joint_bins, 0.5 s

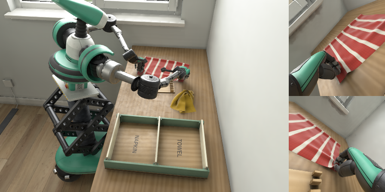R joints 103 73 -110 98 112 -20 -29, 595 -279 25, 24 17 -95, 77 56 30, 0, tips 14 45 121, 19 56 125, 4 55 123, -12 53 122, -28 55 110. L joints 101 7 -104 109 53 -104 130, 434 -49 16, 7 3 -100, -88 -46 -7, 0, tips 14 -43 124, 21 -55 125, 4 -53 125, -13 -51 122, -28 -52 109. Torso joints 179. Base. Camera -324 -1186 975, 43 62 -66, 82 -57 0

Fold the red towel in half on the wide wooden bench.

128 128 128 128 128 128 128 0 128 129 127 128 126 127 128 127 128 128 126 128 128 127 127 128 128 128 128 128 128 128 1 129 117 124 127 135 125 128 131 127 128 129 128 128 128 128 128 128 128 128
